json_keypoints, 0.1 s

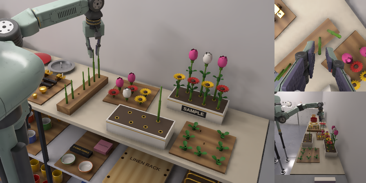R 829 37 198, 11 9 -99, 66 -75 0, 21. Base. Camera -257 -557 799, 79 27 -55, 35 -94 4
{"arm": {"points": [815.9, 26.1, 316.9, 815.2, 52.7, 198.1, 842.4, 22.0, 198.2]}, "base": [0.0, 0.0, 0.000]}

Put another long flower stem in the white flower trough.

{"arm": {"points": [815.9, 27.3, 308.0, 815.1, 53.7, 189.1, 842.3, 23.0, 189.2]}}
